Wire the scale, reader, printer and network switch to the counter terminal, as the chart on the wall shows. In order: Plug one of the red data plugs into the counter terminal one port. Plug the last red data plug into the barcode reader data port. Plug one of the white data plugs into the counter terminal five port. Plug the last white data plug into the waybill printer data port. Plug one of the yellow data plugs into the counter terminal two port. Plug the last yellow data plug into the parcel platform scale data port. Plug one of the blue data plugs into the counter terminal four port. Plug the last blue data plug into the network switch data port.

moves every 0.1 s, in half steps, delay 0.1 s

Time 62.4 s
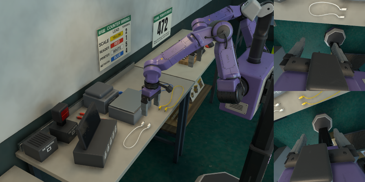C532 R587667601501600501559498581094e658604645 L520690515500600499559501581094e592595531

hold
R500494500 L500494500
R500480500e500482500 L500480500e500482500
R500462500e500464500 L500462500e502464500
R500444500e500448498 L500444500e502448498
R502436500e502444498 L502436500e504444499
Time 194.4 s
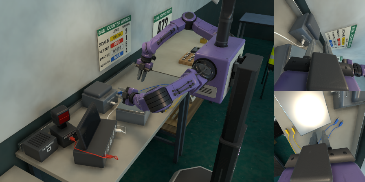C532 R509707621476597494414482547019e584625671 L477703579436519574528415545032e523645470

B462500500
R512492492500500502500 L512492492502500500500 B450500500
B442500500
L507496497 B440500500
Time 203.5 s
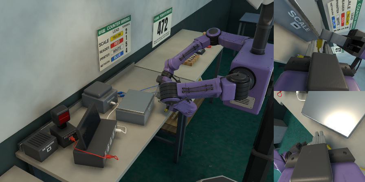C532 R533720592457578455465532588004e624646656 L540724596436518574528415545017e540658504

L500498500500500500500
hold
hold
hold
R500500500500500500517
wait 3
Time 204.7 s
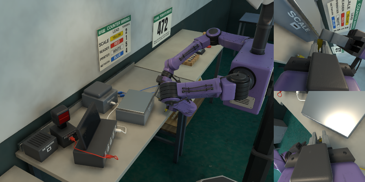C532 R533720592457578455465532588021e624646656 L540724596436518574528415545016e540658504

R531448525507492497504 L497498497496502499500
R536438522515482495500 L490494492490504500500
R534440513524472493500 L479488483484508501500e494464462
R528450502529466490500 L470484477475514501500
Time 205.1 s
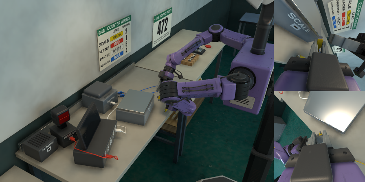C532 R538712596460580456461528587025e628641659 L539724596436520574529417547016e539657503

R522460493531462488500 L463480474471516500500
R517466487531462488500e476470470 L459478471467518499500
R515468487531462488500e471474465 L460478469466518499500
R515468489531462488500 L460478469466518499500
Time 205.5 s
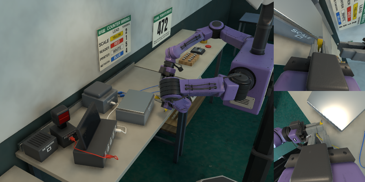C532 R541705595473589463445517582025e626635656 L533721591443532576533425557016e539647495

R515470489533462489500 L460478467466516499500
R515472489533462491500 L458478466466516497500
R515476489531464490500 L459478464466516497500
R514480491531464490500 L457476464466518499500
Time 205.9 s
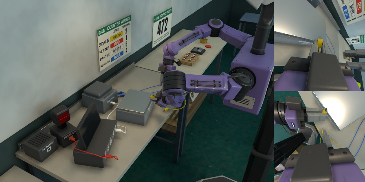C532 R544700593485596475429507570025e622630650 L527717586450547573539437567016e541635487

R514486493531464488500 L459476464466518499500
R512494492531464488500 L459476464466518499500
R512518492531466490500e471502455 L459476464466516499500
R510552492528468492500 L455476464467516499500
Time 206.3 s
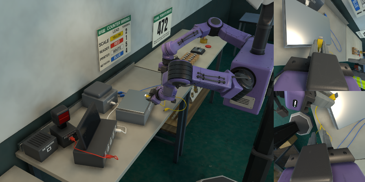C532 R546698592494599490417501555025e617626642 L520714580458560568546450573016e545622484

R508588493522476494500 L453476463466516499500
R503616497 L451474463465516501500
R500632500e475568482 L453474463465516501500
R500640500e477582485 L455474464465516501500
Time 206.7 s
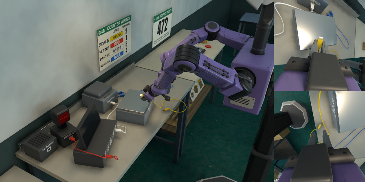C532 R547712591498600501410498544025e612630636 L513710574464572559553463577016e550608489

R500632498 L460476467469516500500
R500616498 L468480470473512500500
R500584498 L478486479482510500500
R500548498
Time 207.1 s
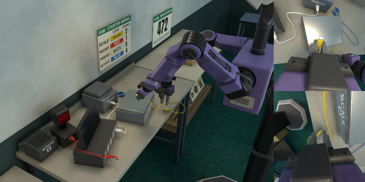C532 R546733591499600501410498544025e609642634 L506706568469581549559476577016e557599497

R500520500500500500500 L495496495
L498500498498500500500
R500502500
L500500500
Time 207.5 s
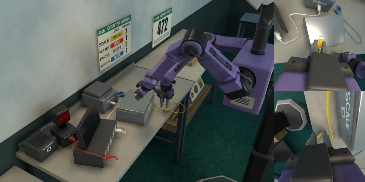C532 R546737590499600501410498544025e609646632 L505705567470583547560478577016e558597500

R500500500500502500494
R500500502502510502500 L497500505
R497498503503520503500 L494500509
R497498503505530505500 L491500512
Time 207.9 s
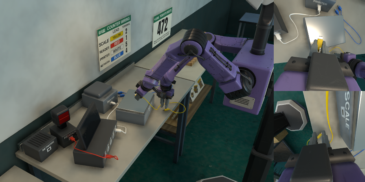C532 R546737591498600502412497548019e608645632 L505706568470583547560478577016e558597501

R497498505505538505500e499488496 L488500516
R495498505507542506500 L488500518
R495498505507546506500 L488500518
R495498505507546506500 L488500520
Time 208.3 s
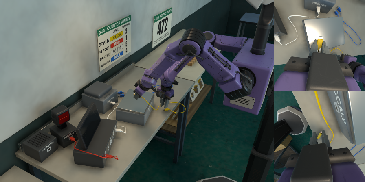C532 R546737591496600506423494563019e608644631 L503706570470583547560478577016e557598502

R497498505507546508500 L488502518
R497498505507546508500 L488502518
R497498505507546508500e494488482 L488502518
R497498505507546506500 L488502518
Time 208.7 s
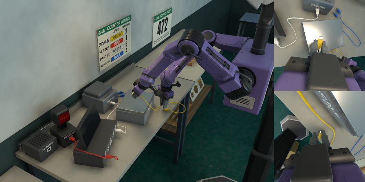C532 R545737592494599511442488581019e607641628 L501706573470583547560478577016e556599505

R497498505507544506500 L488502518
R497498505507540506500 L490502516
R497498503505532505500 L491500512
R498498502503522503500
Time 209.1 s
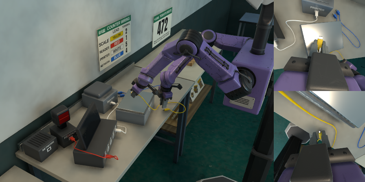C532 R544736593494599516463483592019e606639625 L499706576470583547560478577016e556600508

L497500503
hold
hold
hold
R501522504
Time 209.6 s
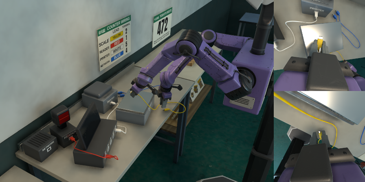C532 R544736593495598517470482594019e606638623 L499707577470583547560478577016e555601509

R498544508
R497562512e497546497
R496562511e497550497
R498544508
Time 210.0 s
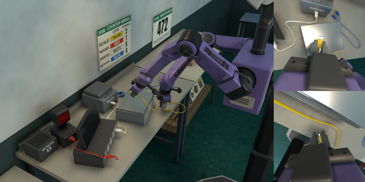C532 R544743594495598517470482594019e605642623 L499706576470583547560478577016e555601509

R499524504
hold
hold
hold
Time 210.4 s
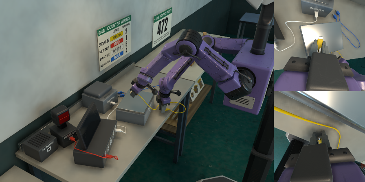C532 R543747595495598517470482594019e605646622 L499706577470583547560478577016e555601509

R500500500500500500482
hold
hold
hold
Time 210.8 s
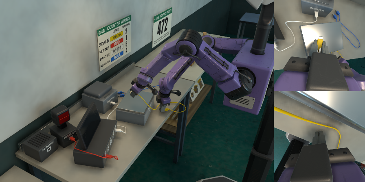C532 R543747595495598517470482594004e605646622 L499707577470583547560478577016e555601509

hold
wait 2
R501470494 L493490476496496499500
R501440488498500502500 L486480450492490498500
R492404482491508504500 L477466419489482496500
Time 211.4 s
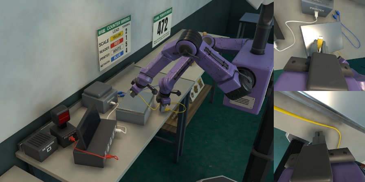C532 R543747594495598517470482594004e605646622 L498706576470583547560479577016e556601508

R485386476484516507500e513436525 L471460398487478495500
R473380476476524509500e518442532 L466460382487476495500
R464386476469528512500e517454534 L464466375487478495500
R456396476466532513500e519462533 L462474373487478495500
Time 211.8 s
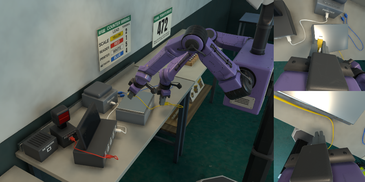C532 R541730591492599511477488597004e607635626 L494701561467586538551482584016e561595506

R452404475466532515500e516472528 L462484371487480495500
R448412474466532515500 L465490370486480497500
R444416474464532515500 L465492370486482497500
R440424473464532515500 L465494370488482497500
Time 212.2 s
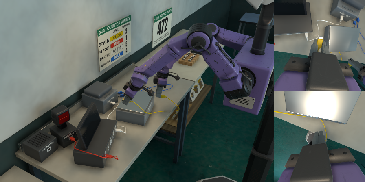C532 R534714587485599494495505600004e610630630 L488697541466590528541487590016e564592501

R438428472464534515500 L462496371489484496500
R437434472466534515500 L462500371489484496500
R434438473466534515500 L463500369489484496500
R432442473466532515500 L467504368488484497500
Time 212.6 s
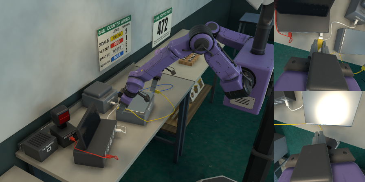C532 R524702583475594479512525596004e611629631 L482697520465592520532492594016e563592496

R430444473464532515500 L472506367488484497500e487514477
R430446473464532515500 L475512368490484498500
R430448473466534515500e490520488 L482522373491484496500
R432450475466534515500e491516486 L504544395493486496500
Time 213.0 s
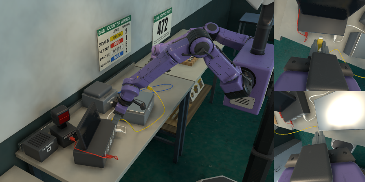C532 R512692578461586466528546584004e609631629 L477698496466593510523498597016e561595490

R437456478466532515500 L526568420494490499500
R454470488466532515500 L531594451
R475486503470528514500 L523608478
R506510520479520512500 L503602495
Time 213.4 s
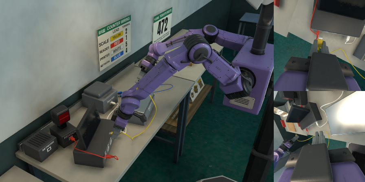C532 R503686574449576460537561570004e608633628 L479707484466594506518500598016e558598486

R530528531 L487584501
R533530526 L485554501
R523520515498502500500
hold
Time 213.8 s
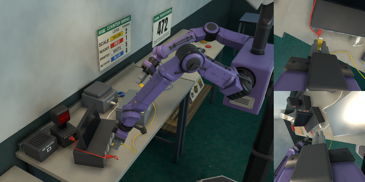C532 R505688578442570458539569561004e612631635 L478722483467594505517500599016e552607484

R504500499
hold
hold
hold
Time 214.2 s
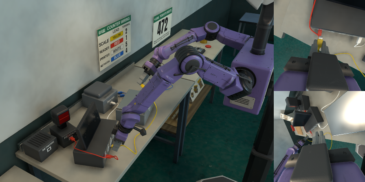C532 R506689578442570458540569561004e612630635 L478723483466594506517500599016e551608484

hold
L501498504
hold
hold
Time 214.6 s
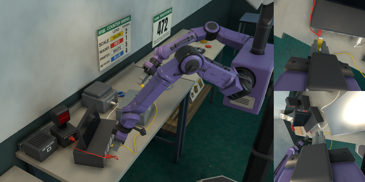C532 R506689579442570458540569561004e612630635 L478723484466594506517500599016e551608484

hold
hold
L501512516
L501528533
L501548553
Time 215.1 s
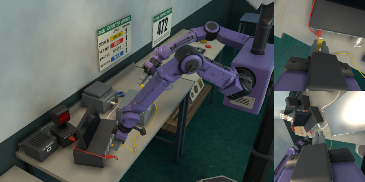C532 R506689578442570458540569561004e612630635 L478723484466594506517500599016e551608485

L500562566
L498568557
L495568540
L489558520
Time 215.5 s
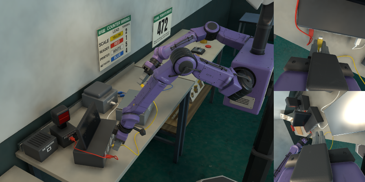C532 R506689579442570458540569561004e612630635 L478732493466594505517501599016e547614491

L484542509
L487524503
hold
hold
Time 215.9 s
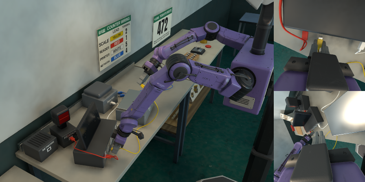C532 R506689578442570458540569561004e612630635 L476740496466594506517500599016e544621492

hold
hold
hold
hold
L500500500
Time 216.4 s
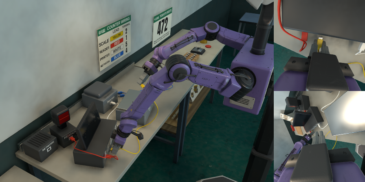C532 R506689578442570458540569561004e612630635 L475740496466594506517500599016e544621492

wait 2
L498500500
L496500501
L491498502
L489498504
L487498503
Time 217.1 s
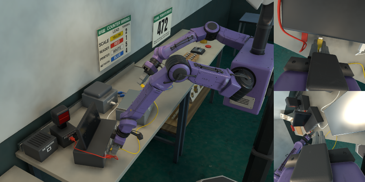C532 R506689578442570458540569561004e612630635 L475740496466594506517500599016e543622492

L487498503
L485498503
L481498502500500502500
L479498502
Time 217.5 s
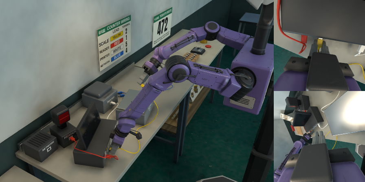C532 R506689579442570458540569561004e612630635 L474740497467594506518500598016e543623493

L477498501
L477498503
hold
L484498501
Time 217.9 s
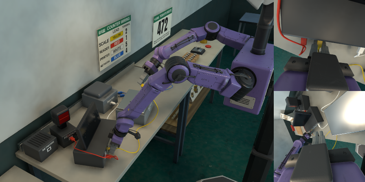C532 R506689579442570458539569561004e612630635 L472740497468594506518500598016e542624494

hold
hold
L496504499500500500500
hold
hold
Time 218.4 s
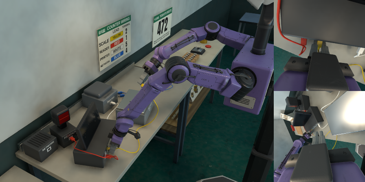C532 R507689579442570458539569561004e612630635 L472740497468595505518500598016e542624494

hold
R498498500 L498502500
hold
hold
hold
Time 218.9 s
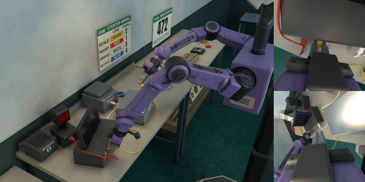C532 R506689579442570458540569561004e612630635 L472740497468595506518500598016e542624494

R500498500 L500500500
hold
hold
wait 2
L500500500500500500515
